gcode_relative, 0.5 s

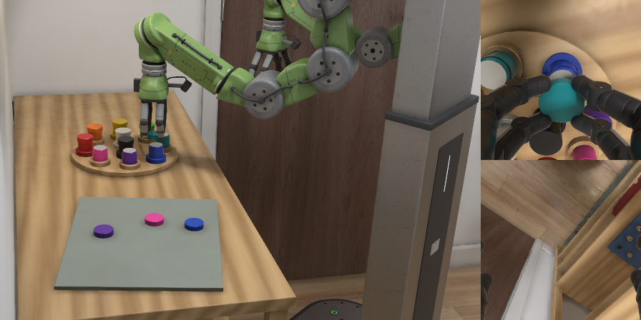R 410 -97 140, 0 0 -100, 0 100 0, 126, tips 18 -74 147, 18 74 147, -18 74 147, -18 -74 147. L 461 328 89, -1 1 -100, -59 81 1, 16, tips 20 16 145, 18 -16 145, -18 -16 145, -18 17 145. Base. Camera -798 1706 802, 54 -75 -39, -80 -60 5

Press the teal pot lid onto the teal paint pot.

T1 G91 G1 X0.1 Y-0.4 Z-0.1
T2 G91 G1 X28.7 Y-58.6 Z-8.3 A0.1 B0.0 C-3.8 S0.9
T2 M100 (index) 1.0 0.0 0.0
T2 M100 (middle) 1.5 -0.3 0.3
T2 M100 (ring) 1.0 0.0 0.0
